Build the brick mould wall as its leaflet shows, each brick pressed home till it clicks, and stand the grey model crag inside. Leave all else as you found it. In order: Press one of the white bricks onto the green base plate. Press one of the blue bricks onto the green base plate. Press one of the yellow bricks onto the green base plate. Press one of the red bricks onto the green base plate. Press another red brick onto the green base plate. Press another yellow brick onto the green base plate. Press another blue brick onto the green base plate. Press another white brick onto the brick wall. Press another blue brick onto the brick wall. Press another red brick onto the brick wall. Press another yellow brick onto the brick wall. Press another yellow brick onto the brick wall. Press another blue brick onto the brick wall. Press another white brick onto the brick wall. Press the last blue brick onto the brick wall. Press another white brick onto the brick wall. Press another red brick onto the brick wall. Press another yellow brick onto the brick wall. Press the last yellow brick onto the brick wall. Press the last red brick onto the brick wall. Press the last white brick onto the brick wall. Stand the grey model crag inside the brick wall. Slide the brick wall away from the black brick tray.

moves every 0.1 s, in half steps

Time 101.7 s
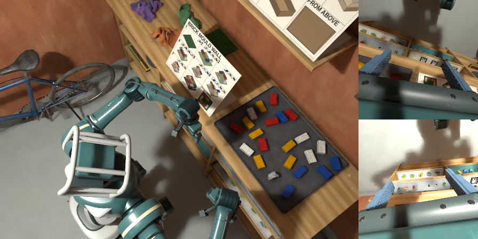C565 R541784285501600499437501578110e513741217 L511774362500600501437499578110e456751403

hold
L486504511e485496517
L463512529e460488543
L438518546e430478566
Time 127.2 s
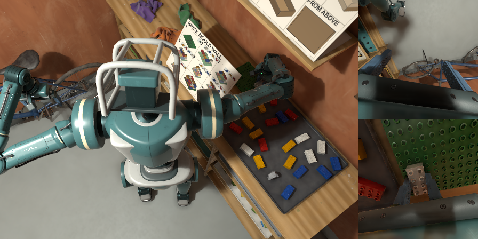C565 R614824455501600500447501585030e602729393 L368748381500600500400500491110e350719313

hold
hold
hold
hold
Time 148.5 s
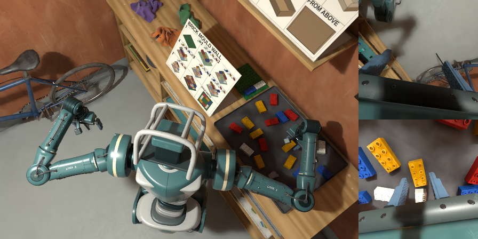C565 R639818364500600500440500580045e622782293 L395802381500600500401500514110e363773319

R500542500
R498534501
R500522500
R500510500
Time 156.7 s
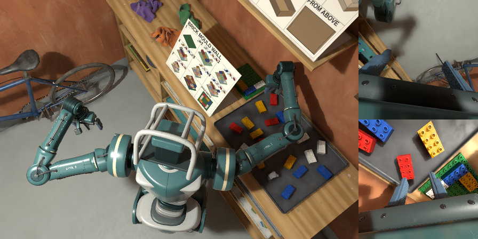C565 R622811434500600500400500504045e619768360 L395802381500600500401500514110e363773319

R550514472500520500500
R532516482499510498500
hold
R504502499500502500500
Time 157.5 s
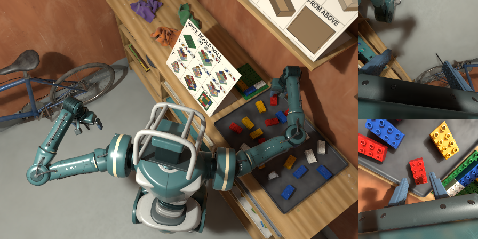C565 R629815430500600500401500514045e622769356 L395803381500600500401500514110e363773319

R497534503
R498542501
R499540498
R500528500
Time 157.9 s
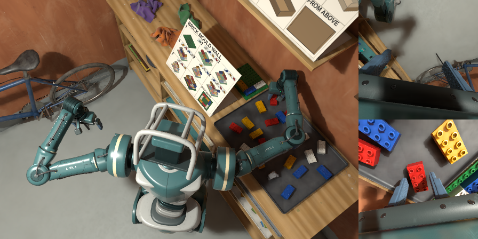C565 R629823430500600500401500514045e622772355 L395803381500600500401500514110e363773319

R500516500
hold
hold
R500498500500500500477
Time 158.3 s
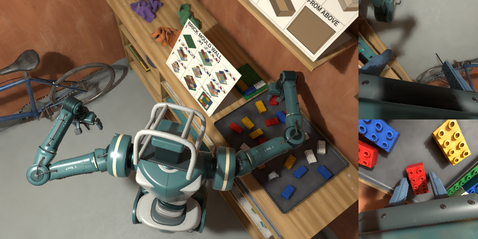C565 R629824430500600500401500514045e622773355 L395803381500600500401500514110e363773319

hold
hold
hold
hold
hold
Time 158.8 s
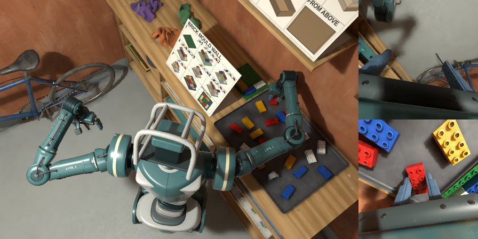C565 R629824430500600500401500514030e622773355 L395803381500600500401500514110e363773319

R500496500
R500470500
R501442502
R499426502
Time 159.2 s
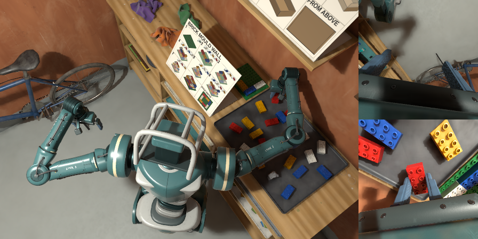C565 R629816430500600500401500514030e622771356 L395803381500600500401500514110e363773319

R498432501e494470508
R500456500
hold
hold
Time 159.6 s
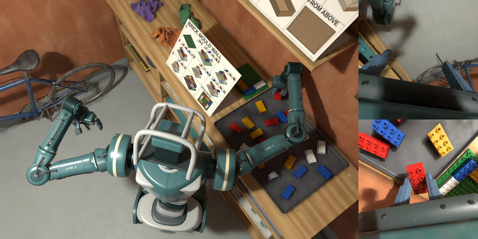C565 R629808430500600500401500514030e621767357 L395803381500600500401500514110e363773319

hold
B501501500
B504504498
B510509494
B517516489
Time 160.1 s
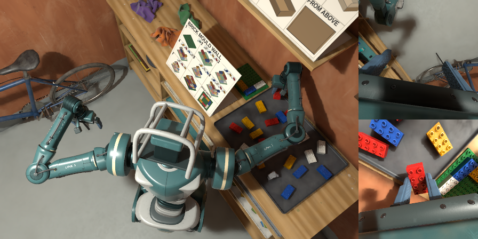C565 R628808431500600500401500515030e620767358 L394802384500600500401500514110e361773321

B524522484
B529527481
B533531479
B536533477
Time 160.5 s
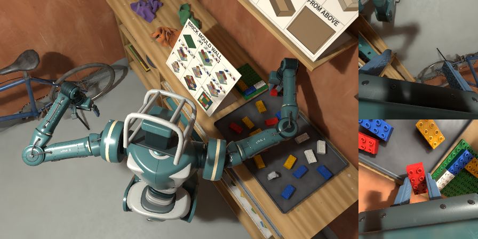C565 R625808437500600500402500520030e612767364 L389802402500600500402500520110e352773342

B538534476
B537534477
B534532478
B530528480
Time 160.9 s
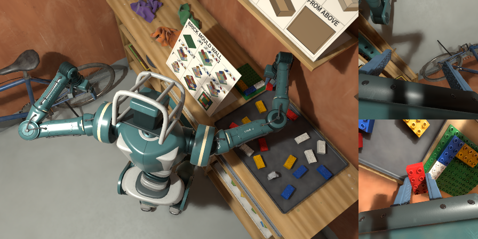C565 R621808446500600500404500527030e603767373 L383803427500600499404500526110e342773369

B526524483
B521519487
B514512491
B506505496
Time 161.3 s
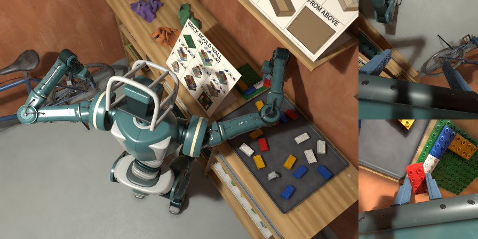C565 R619808450500600500405500531030e598767379 L380803442500600499405500530110e337773385

hold
hold
hold
hold
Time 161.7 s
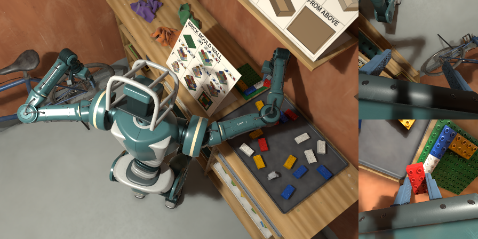C565 R619808450500600500405500531030e598767379 L380803442500600500405500530110e337773386

R478502509500486500500
R455502518500470500500
R445504523500462500500
R444504521500462500500
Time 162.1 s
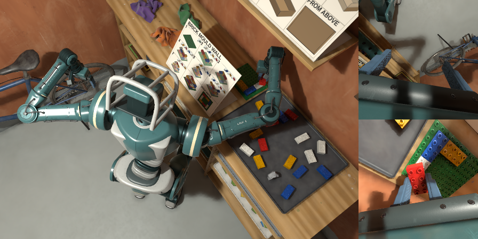C565 R612809453500600500401500514030e598767380 L380803442500600500405500530110e337773386

R444504521500464500500
R443504524500464500500
R445504523501464502500
R444504521501462502500
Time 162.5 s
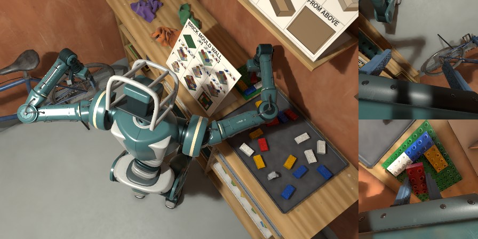C565 R600810458500600500401500487030e597768384 L380803442500600500405500530110e337773386

R445504521500462500500e492492520
R445504523500464500500
R445506523500464500500
R447510520500464500500
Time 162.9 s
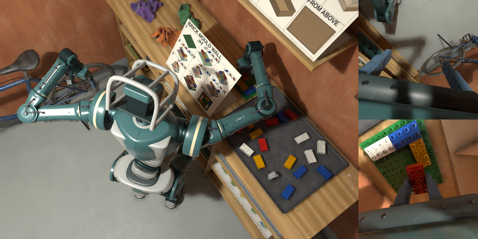C565 R588811463500600500408500460030e595767388 L380803442500600500405500530110e337773386

R457518517500472500500
R469522513500484500500
R483518506501492502500
R493508504
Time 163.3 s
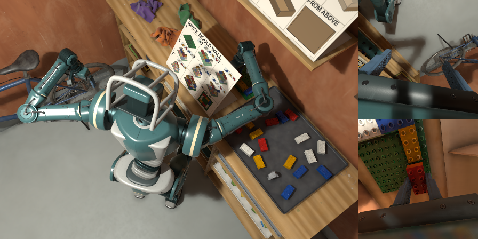C565 R581815465500600500415500447030e594768391 L380803442500600500405500530110e337773386

R498502501500500500500
hold
hold
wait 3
R499498498
